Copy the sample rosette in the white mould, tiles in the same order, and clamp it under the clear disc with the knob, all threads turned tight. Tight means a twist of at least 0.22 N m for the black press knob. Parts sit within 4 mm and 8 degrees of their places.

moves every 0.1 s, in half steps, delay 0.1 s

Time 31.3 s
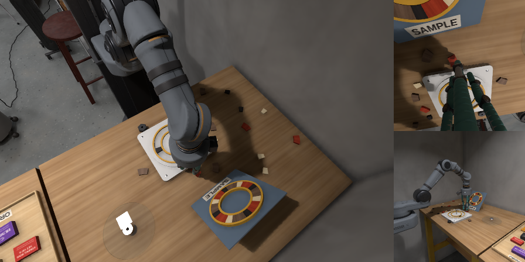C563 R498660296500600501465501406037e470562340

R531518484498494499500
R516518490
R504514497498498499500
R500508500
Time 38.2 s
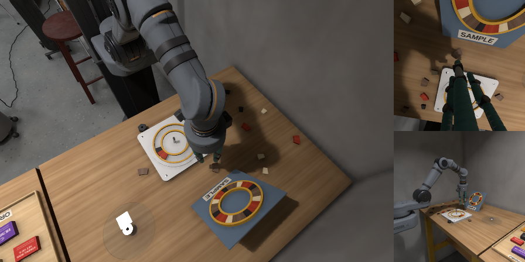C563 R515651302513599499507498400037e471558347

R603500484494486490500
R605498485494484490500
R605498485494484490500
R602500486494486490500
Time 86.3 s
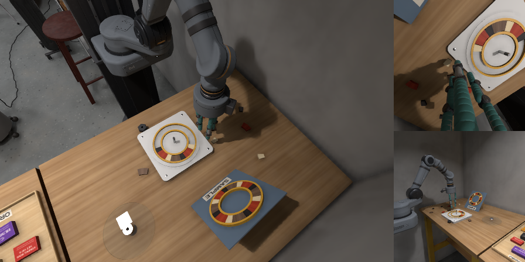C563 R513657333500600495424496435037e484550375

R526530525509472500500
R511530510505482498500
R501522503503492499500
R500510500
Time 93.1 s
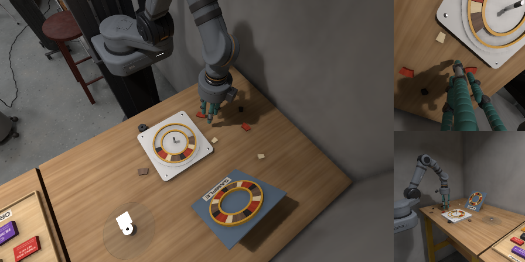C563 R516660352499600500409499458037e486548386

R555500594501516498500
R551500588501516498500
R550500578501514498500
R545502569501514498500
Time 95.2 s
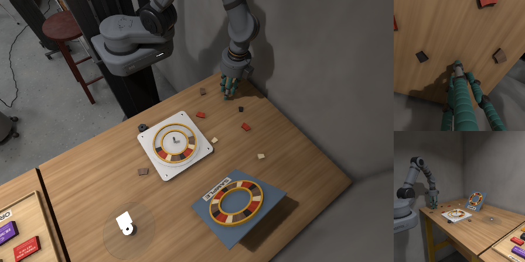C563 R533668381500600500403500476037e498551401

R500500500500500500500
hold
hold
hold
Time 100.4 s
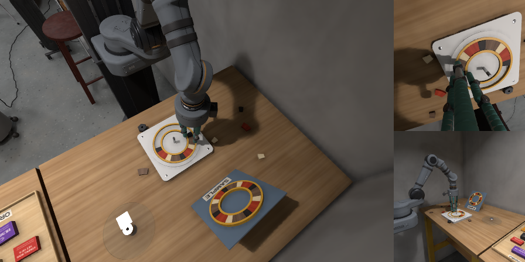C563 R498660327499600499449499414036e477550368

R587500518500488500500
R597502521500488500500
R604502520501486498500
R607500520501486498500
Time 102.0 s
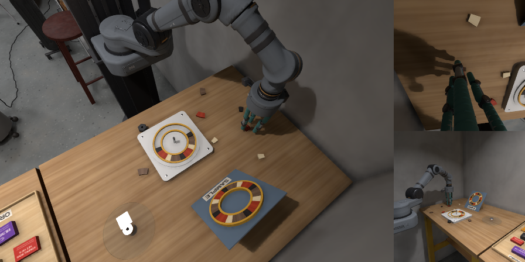C563 R551664338500600500472500404037e507567370

hold
R500508500500498500500
R499516502
R499520502
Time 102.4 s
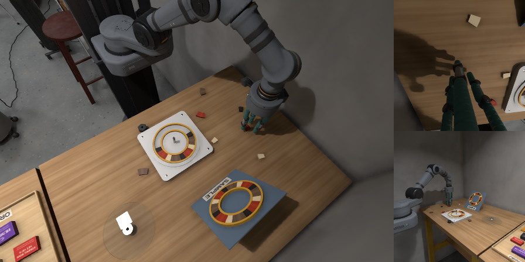C563 R551665338500600500473500404037e507567370

R500516500
R500510500
hold
hold
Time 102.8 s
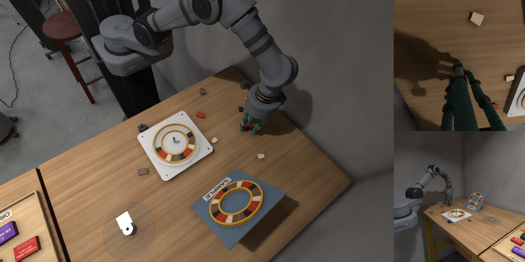C563 R551668338500600500473500404037e508568370

R500500500500498500487
hold
hold
hold
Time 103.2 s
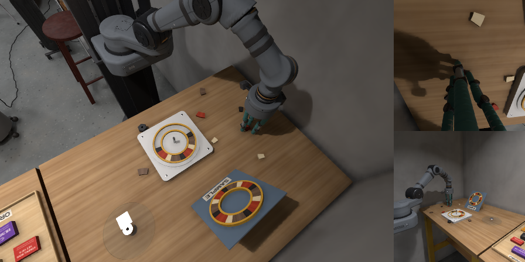C563 R551668338500600500474500403027e508568369

hold
hold
R500500500500500500495
hold
hold
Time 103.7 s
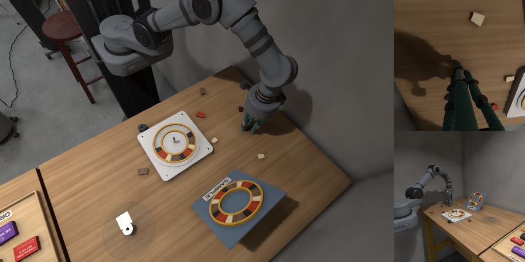C563 R551668338500600500474500403026e508568369

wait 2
R500484500
R494468499
R470460498499498502500
R444462496498494504500
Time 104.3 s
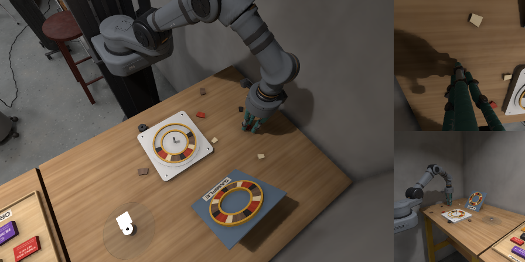C563 R550664338500600500474500403026e505565371

R416474492496492503500
R396490491497492505500e445454514
R388498489497492505500e443462513
R388500489497492505500
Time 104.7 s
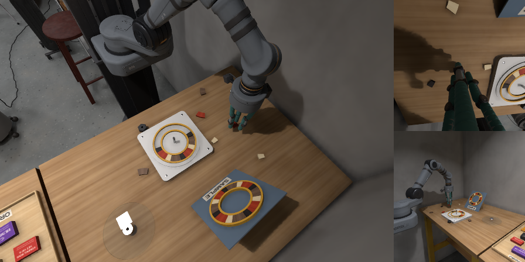C563 R531659337499600497480497402026e492554374

R388502489496492507500
R390500490496492507500
R403500492497492505500
R416500492497492505500
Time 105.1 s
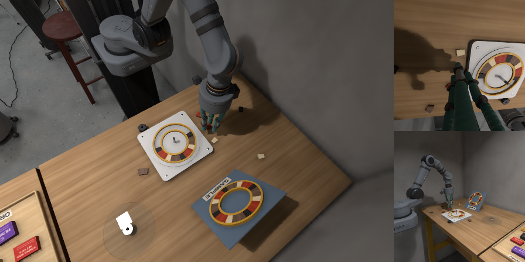C563 R507659334497600493486493401026e480548375

R429500493497494505500
R445502494498496504500
R466506496
R486510497
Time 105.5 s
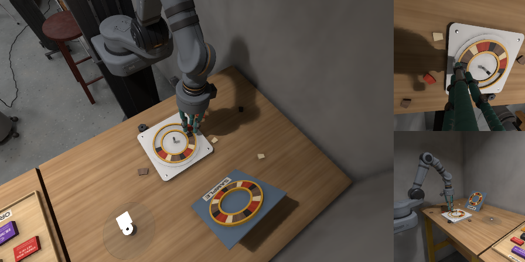C563 R493659333495600491491491401026e473546376

R498508499
R500504500499500502500
hold
hold
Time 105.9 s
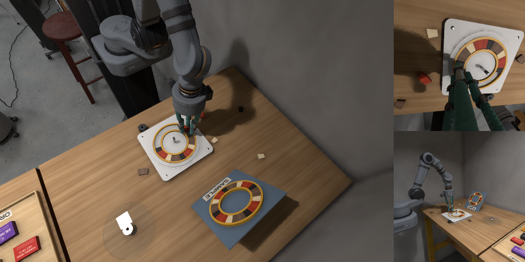C563 R492661333494599491491491401026e474546375

R500504500500496500500
R497508501500492500500
R497508501500494500500
hold
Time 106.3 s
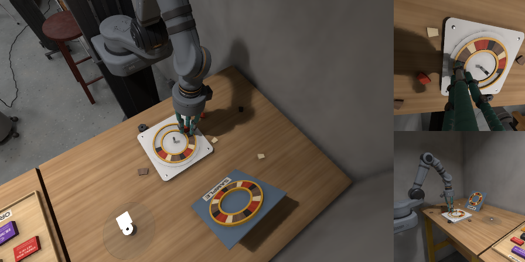C563 R492662333494599491494491401026e474546375

R504502502
R504502505503502499500
R502502501506504497500
R500502496508506493500
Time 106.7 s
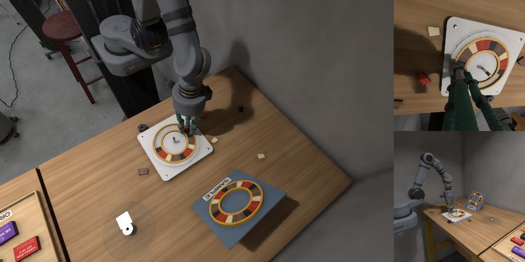C563 R492662333494600492494492401026e474547374

R502502492508510493500
R504502493508510493500
R504502497505506496500
hold
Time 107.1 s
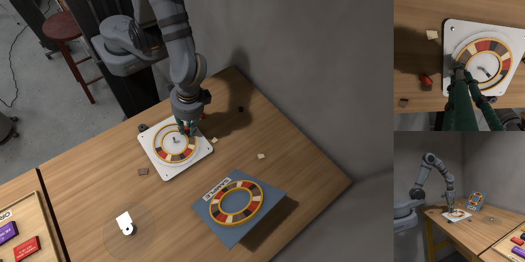C563 R492663332499600499487499401026e473548370

hold
R500500500500500500514
R498500499500500500507
hold
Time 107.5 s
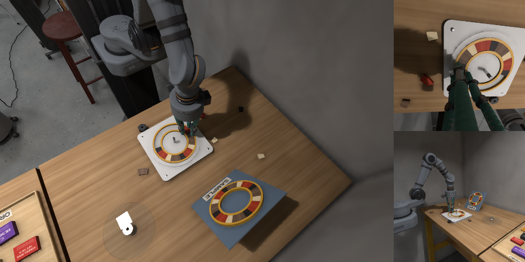C563 R492663332499600499487499401026e473547370

R500500500
hold
hold
hold
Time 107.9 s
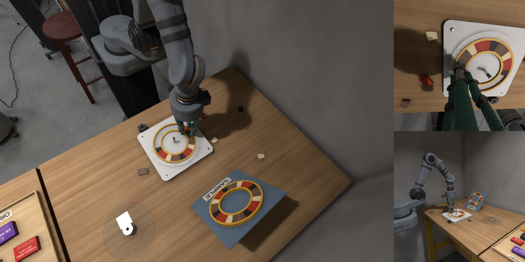C563 R492663332499600498487498401032e473547370

R500500500
R500498500
R500490500500504500500
R503484499500510500503
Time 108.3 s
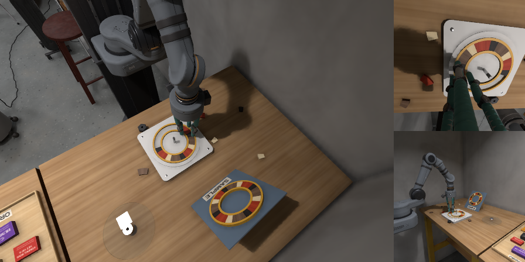C563 R492662332499600498485498401034e472547370

R506486501500530500500
R512492502500550500500
R515498501500560500500
R515500501500562500500
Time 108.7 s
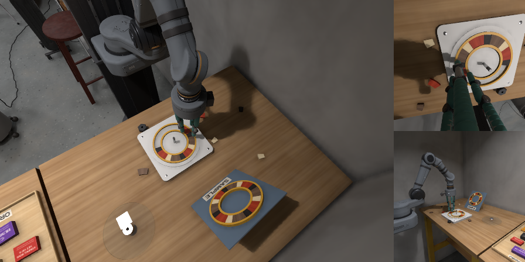C563 R495660332499600499454498411037e474547372

R515500501501560498500
R515500501499560497500
R515500501498560499500
R517500502500560500500
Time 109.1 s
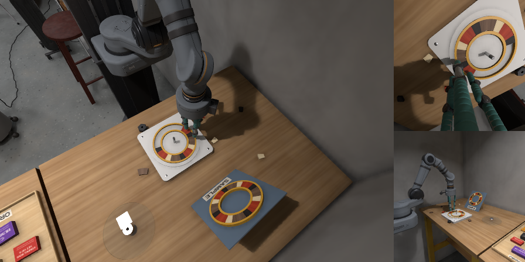C563 R498660332499600499419499441037e476548373

R517500502500560500500
R516500499498560499500
R515500501498560499500
R515500501501560498500
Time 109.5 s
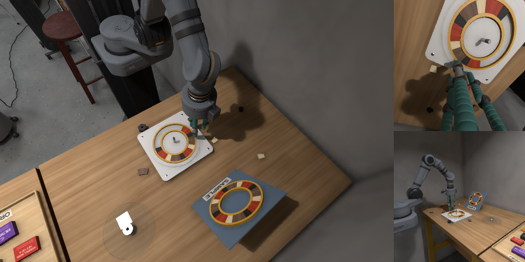C563 R502660333499600499401499483037e479549374

R515500501501560498500
R515500501500560500500
R517500502500562500500
R517500502498562499500
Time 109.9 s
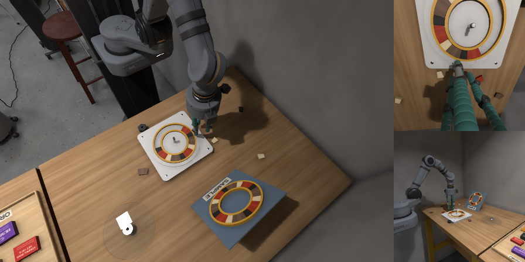C563 R505660333500600500404500529037e481551374

R517500502498560499500
R515500501500560500500
R515500501500560500500
R518502500498560499500
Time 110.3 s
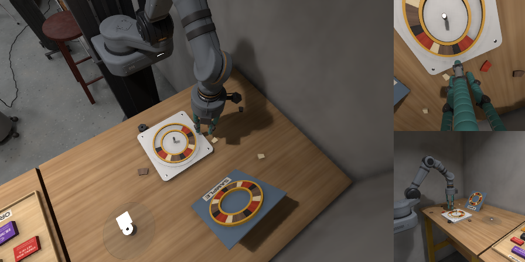C563 R509660333500600500428500569037e484552375

R515504501500560500500
R515506501501560498500
R512510499500562500500
R509512500500560500500
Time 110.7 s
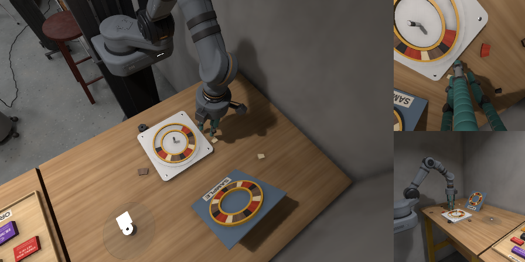C563 R512661333500600500467500594037e486554375

R504512502498544499500
R500512500498530499500
R500508500500516500500
hold
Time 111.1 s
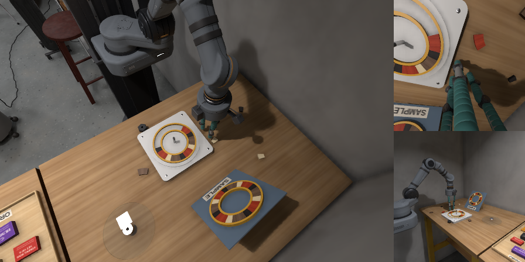C563 R512664334500600500491500600037e487555374

R500500500
hold
hold
R500508500
